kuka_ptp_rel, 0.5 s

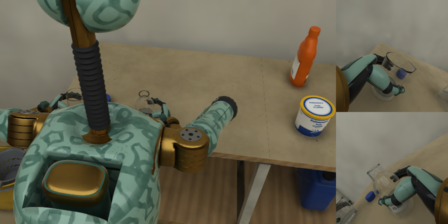R joints 78 23 39 92 -54 60 54, 452 -3 73, 25 95 -17, 97 -26 0, 61, tips 14 4 105, 19 77 105, 4 78 105. L joints 52 67 79 79 -123 34 96, 451 244 55, 33 -89 -32, -94 -35 1, 59, tips 12 -5 104, 20 -77 105, 5 -76 106. Torso joints 742. Camera -389 -198 892, 71 10 -70, 15 -99 2

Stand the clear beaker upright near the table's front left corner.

R: GRIP(46.1)
R: SET_thumb({thumb_x 1.5, thumb_y 0.1, thumb_z 0.0})
R: SET_middle({middle_x -0.6, middle_y 0.0, middle_z 1.0})
L: PTP_REL {A1 -0.55, A2 -1.26, A3 -0.57, A4 -2.05, A5 -0.07, A6 1.43, A7 0.44}
L: GRIP(43.7)
L: SET_thumb({thumb_x 0.2, thumb_y -6.5, thumb_z -1.9})
L: SET_index({index_x -0.7, index_y 3.4, index_z 0.0})
L: SET_middle({middle_x 0.0, middle_y 2.8, middle_z -0.8})
